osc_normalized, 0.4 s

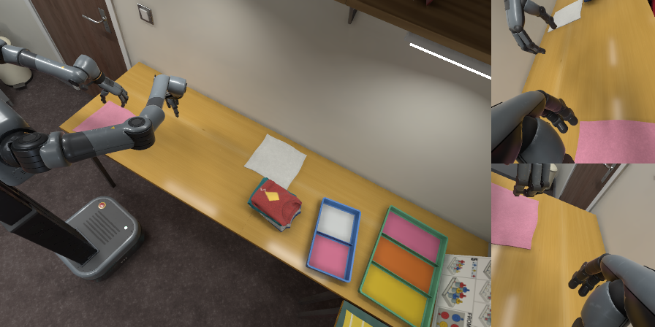R 656 -150 1018, -8 -19 -98, 39 90 -21, 66, tips 17 5 124, 27 88 125, 6 88 125, -16 89 121. L 493 100 1005, -16 16 -97, -68 70 22, 66, tips 17 -5 124, 27 -88 125, 6 -88 125, -16 -88 121. Base. Camera 79 -908 2115, 45 23 -86, 62 -78 11

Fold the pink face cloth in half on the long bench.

[-0.001, -0.006, 0.000, 0.000, 0.000, 0.000, -0.38, 0.000, 0.000, 0.000, 0.000, 0.000, 0.000, 0.000, 0.000, 0.000, 0.000, 0.000, 0.000, -0.001, -0.006, -0.001, 0.000, 0.000, 0.000, -0.38, 0.000, 0.000, 0.000, 0.000, 0.000, 0.000, 0.000, 0.000, 0.000, 0.000, 0.000, 0.000, -0.114, -0.007, 0.193]
